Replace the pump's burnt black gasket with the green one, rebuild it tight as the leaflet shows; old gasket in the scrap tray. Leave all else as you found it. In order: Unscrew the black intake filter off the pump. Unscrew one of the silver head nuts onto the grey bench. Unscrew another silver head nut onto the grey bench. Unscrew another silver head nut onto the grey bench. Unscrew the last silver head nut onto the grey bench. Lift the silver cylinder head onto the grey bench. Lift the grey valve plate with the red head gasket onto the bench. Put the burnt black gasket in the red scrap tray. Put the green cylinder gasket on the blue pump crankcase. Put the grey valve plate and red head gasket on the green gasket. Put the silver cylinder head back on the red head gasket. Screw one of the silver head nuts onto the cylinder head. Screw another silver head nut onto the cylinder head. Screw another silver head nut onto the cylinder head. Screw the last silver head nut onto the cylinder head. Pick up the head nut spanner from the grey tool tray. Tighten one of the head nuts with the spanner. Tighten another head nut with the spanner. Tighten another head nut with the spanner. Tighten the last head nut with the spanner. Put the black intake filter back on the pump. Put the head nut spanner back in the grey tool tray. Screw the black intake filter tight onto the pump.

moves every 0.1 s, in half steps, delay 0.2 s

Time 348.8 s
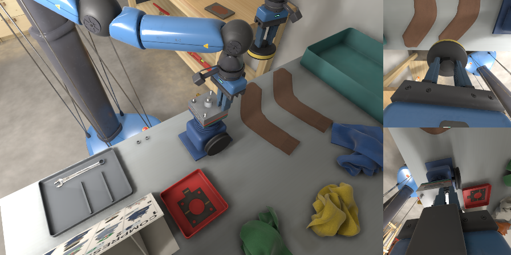C555 R524631360500600500532500405012e447569379 L566624429500600500407500463036e494577461

R500500500500612500500
R500500500500614500500
R500500500499614498500
R500500500499614498500
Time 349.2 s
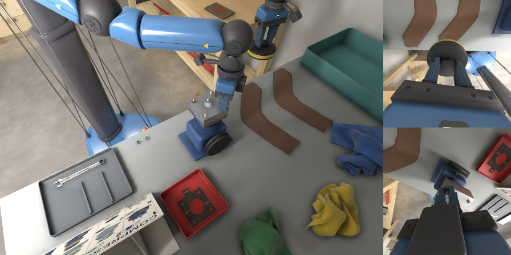C555 R524631360499600500448500415012e447569379 L567624429500600500407500463036e494577461

R500500500500612500500
R500500500500612500500
R500500500500614500500
R500500500500614500500
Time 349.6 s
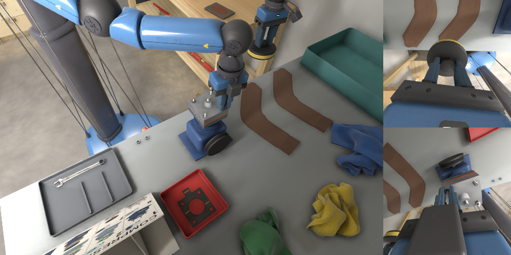C555 R524631360500600500401500485012e447569379 L567624429500600500407500463036e494577461

R500500500500614500500
R500500500500612500500
R500500500500612500500
R500500500500604500500
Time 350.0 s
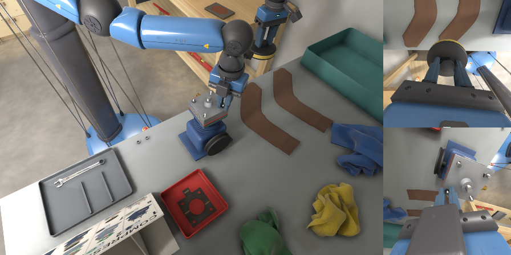C555 R525631360500600500425500567012e447569379 L567624429500600500407500463036e494577461

R500500500500566500500
hold
hold
hold
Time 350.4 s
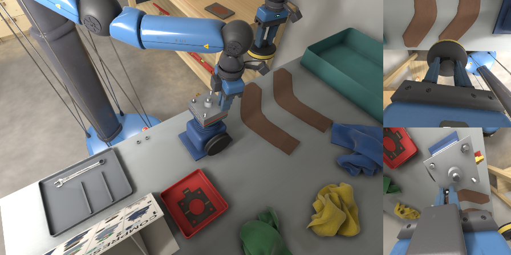C555 R525632360500600500477500597012e447569379 L567624429500600500407500463036e494577461

R498500501500500500511
hold
hold
hold
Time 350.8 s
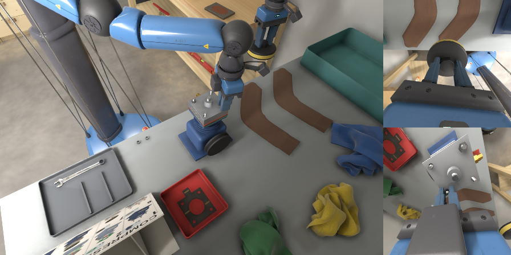C555 R525632360500600500477500597012e447569379 L567624429500600500407500463036e494577461

hold
hold
R500498500500474500500
R499498498500426500500
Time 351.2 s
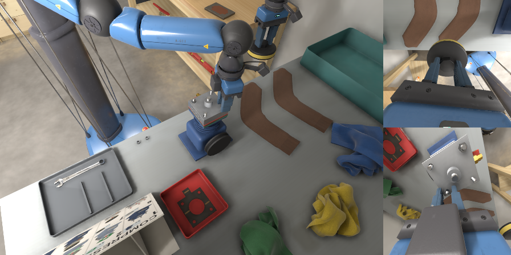C555 R525632360500600500477500597023e447569379 L567624429500600500407500463036e494577461

R499498498499394498500
R500500500499384498500
R498500501500384500500
R498498501500384500500
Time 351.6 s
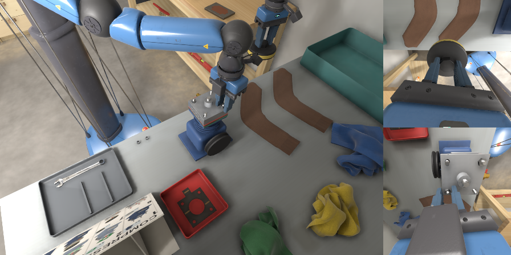C555 R525632360500600500419500559023e447570379 L567624429500600500407500463036e494577461

R500498500500384500500
R500498500500384500500
R500498500500382500500
R498500501500384500500
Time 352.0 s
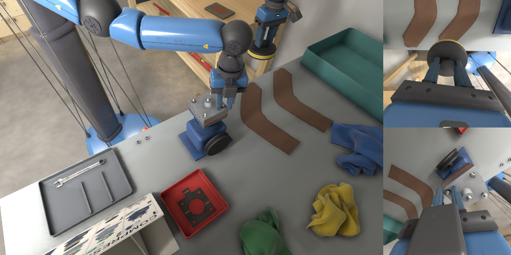C555 R525632360500600500404500474023e447569379 L567624429500600500407500463036e494577461

R498500501500384500500
R498500501500382500500
R500498500500384500500
R500498500500384500500
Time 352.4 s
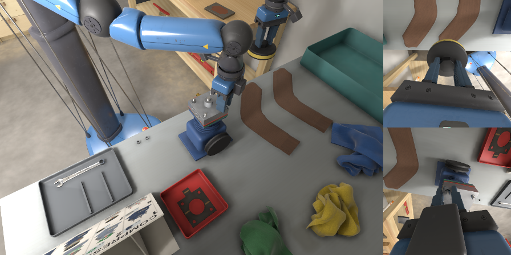C555 R525632360500600500461500408023e447569379 L567624429500600500407500463036e494577461

R499498498500384500500
R497500499500384500500
R498500501500384500500
R498500501499384498500
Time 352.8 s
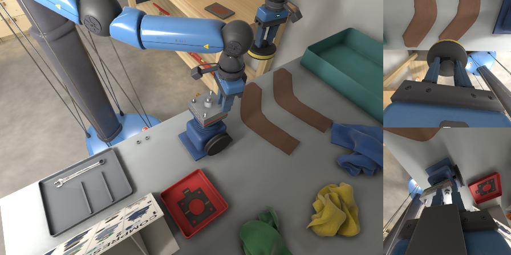C555 R525632360500600500547501412023e447569379 L567624429500600500407500463036e494577461

R500498500499384498500
R500498500500384500500
R500498500500382500500
R498500501500384500500
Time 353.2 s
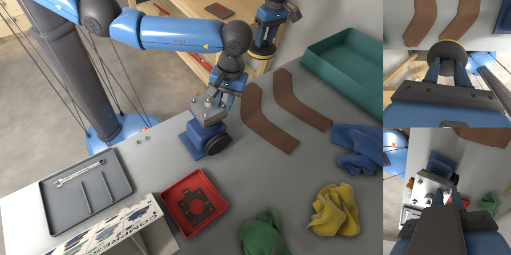C555 R525632360500600500598500482023e447569379 L567624429500600500407500463036e494577461

R498500501500394500500
R500500500500408500500
R500498500499436498477
R498498501499472498500
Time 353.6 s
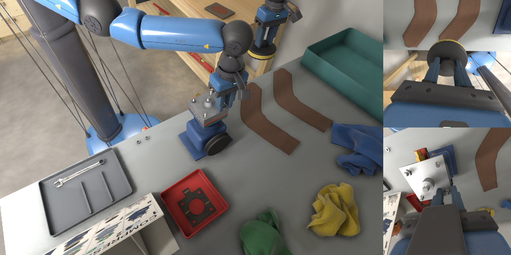C555 R525632360500600500581500559023e447569379 L567624429500600500407500463036e494577461

hold
hold
hold
hold
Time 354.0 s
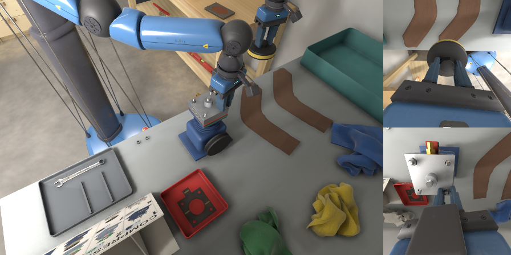C555 R524632360500600500573500569013e447570379 L567624429500600500407500463036e494577461

R500500500500526500500
R500500500500572500500
R500500500500602500500
R500500500500610500500
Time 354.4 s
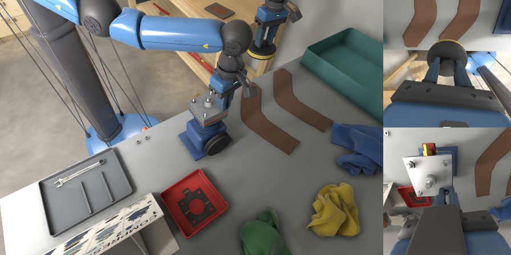C555 R524632360500600500588500547012e447570379 L567624429500600500407500463036e494577461

R500500500502612499500
R500500500502612499500
R500500500500612500500
R500500500500612500500
